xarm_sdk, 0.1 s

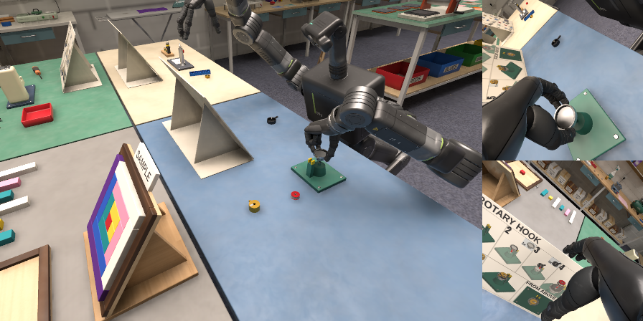R 578 -179 358, 0 0 -100, 100 0 0, 96, tips 15 -12 123, 21 106 124, 4 106 125, -13 107 122, -28 104 102. L 428 258 86, 0 0 -100, 12 99 0, 37, tips 14 -20 124, 24 -72 125, 6 -73 126, -10 -43 56, -22 -42 51. Base. Camera 963 714 568, -40 -69 -60, -86 52 -3
right.set_servo_cartesian([578.2, -178.8, 357.8, -179.9, 0.1, 89.9])
right.set_gripper_position(850)
right.move_thumb(15.0, -12.0, 123.1)
right.move_index(21.1, 105.6, 124.2)
right.move_middle(4.0, 106.3, 125.3)
right.move_ring(-12.5, 106.7, 121.6)
right.move_little(-28.2, 104.3, 102.2)
left.set_servo_cartesian([428.5, 257.8, 86.4, -179.9, 0.2, 173.2])
left.set_gripper_position(331)
left.move_thumb(14.4, -19.9, 124.3)
left.move_index(24.0, -71.8, 125.1)
left.move_middle(6.3, -72.8, 125.5)
left.move_ring(-9.8, -42.8, 55.8)
left.move_little(-22.2, -41.8, 50.7)
base.move(0.0, 0.0, 0.0)

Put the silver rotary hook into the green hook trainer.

right.set_servo_cartesian([578.0, -178.8, 357.9, -179.9, 0.0, 89.9])
left.set_servo_cartesian([426.7, 259.3, 82.8, -180.0, 0.2, 173.2])
left.set_gripper_position(198)
left.move_thumb(14.8, -35.4, 121.3)
left.move_index(22.9, -66.5, 124.1)
left.move_middle(6.0, -64.6, 123.5)
left.move_ring(-9.9, -42.9, 55.7)
left.move_little(-21.9, -41.9, 50.6)
base.move(0.1, 0.0, 0.0)
